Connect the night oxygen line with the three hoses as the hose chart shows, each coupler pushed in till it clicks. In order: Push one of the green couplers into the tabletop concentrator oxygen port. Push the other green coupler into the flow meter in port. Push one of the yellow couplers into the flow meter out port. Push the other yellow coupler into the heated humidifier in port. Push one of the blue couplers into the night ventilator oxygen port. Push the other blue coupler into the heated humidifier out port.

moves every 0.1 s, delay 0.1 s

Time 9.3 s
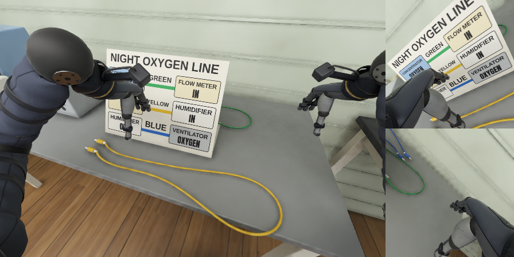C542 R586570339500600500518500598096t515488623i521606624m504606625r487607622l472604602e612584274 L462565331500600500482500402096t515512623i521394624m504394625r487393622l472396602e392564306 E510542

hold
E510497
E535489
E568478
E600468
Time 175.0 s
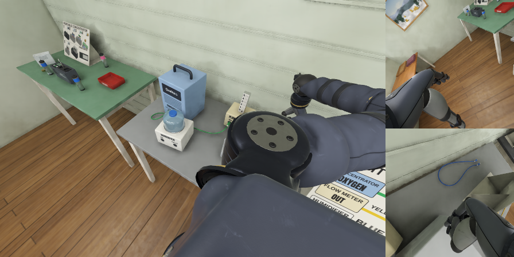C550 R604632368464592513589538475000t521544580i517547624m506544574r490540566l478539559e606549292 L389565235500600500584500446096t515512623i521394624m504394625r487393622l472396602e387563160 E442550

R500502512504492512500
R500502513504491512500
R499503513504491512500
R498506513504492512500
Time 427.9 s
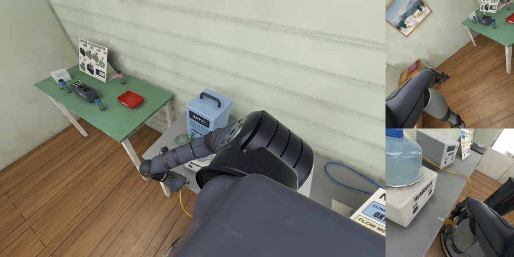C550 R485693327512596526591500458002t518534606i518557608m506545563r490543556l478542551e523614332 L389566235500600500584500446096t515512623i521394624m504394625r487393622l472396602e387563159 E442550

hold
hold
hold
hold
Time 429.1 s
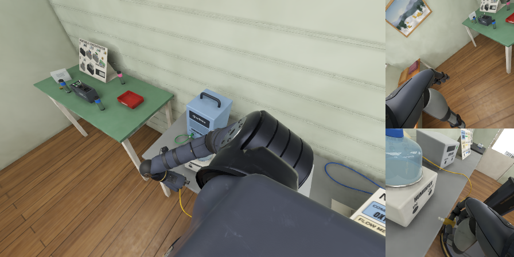C550 R485693327512596526591500458002t518534606i518557608m506545563r490543556l478542551e523614332 L389566235500600500584500446096t515512623i521394624m504394625r487393622l472396602e387563159 E442550

hold
hold
hold
hold
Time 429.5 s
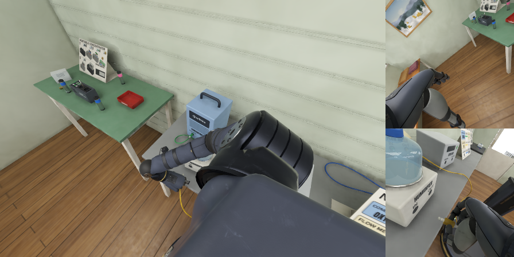C550 R485693327512596526591500458002t518534606i518557608m506545563r490543556l478542551e523614332 L389566235500600500584500446096t515512623i521394624m504394625r487393622l472396602e387563159 E442550

hold
hold
R502503501500501500500
R504508503
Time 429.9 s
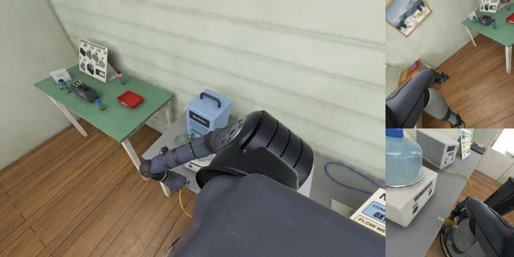C550 R485693327512596526591500458002t518534606i518557608m506545563r490543556l478542551e523614332 L389566235500600500584500446096t515512623i521394624m504394625r487393622l472396602e387563159 E442550

R507511505500501500500
R508512507500502500500
R508511508500502501500
R508510510
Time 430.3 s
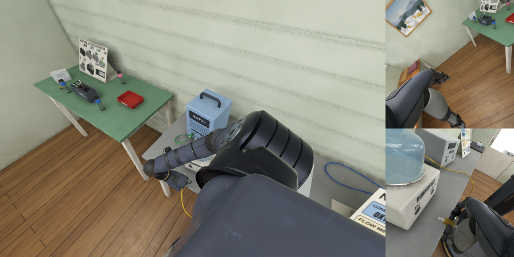C550 R487698329513596526590500456002t518534606i518557608m506545563r490543556l478542551e524614331 L389566235500600500584500446096t515512623i521394624m504394625r487393622l472396602e387563159 E442550

R507508512500501500500
R506506513
R505503513
R505501511
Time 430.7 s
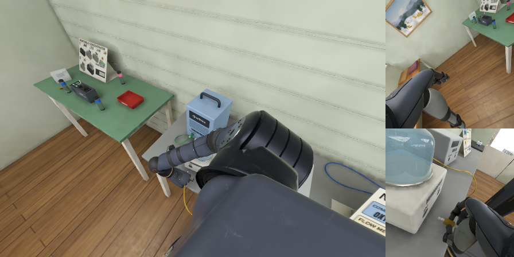C550 R490701334513596526589500455002t518534606i518557608m506545563r490543556l478542551e524614332 L389566235500600500584500446096t515512623i521394624m504394625r487393622l472396602e387563159 E442550

R503500506
hold
hold
hold
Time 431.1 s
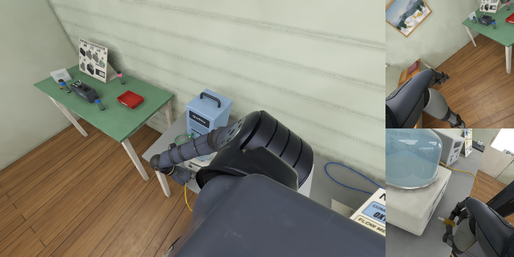C550 R491701336513596526589500455002t518534606i518557608m506545563r490543556l478542551e525613333 L389566235500600500584500446096t515512623i521394624m504394625r487393622l472396602e387563159 E442550

hold
hold
hold
hold
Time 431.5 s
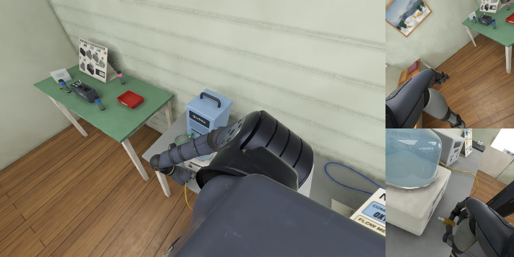C550 R491701336513596526589500455002t518534606i518557608m506545563r490543556l478542551e525613333 L389566235500600500584500446096t515512623i521394624m504394625r487393622l472396602e387563159 E442550

R500500500
R501500502
R501500505
R502501506
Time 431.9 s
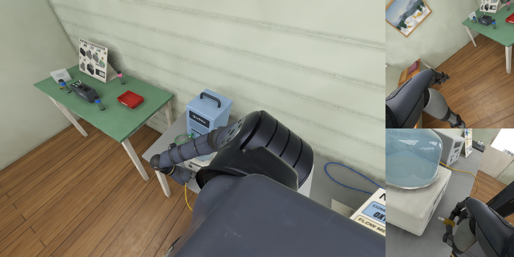C550 R492701337513596526589500455002t518534606i518557608m506545563r490543556l478542551e525613333 L389566235500600500584500446096t515512623i521394624m504394625r487393622l472396602e387563159 E442550

R503501505
R503500505
R502500505
R502500504
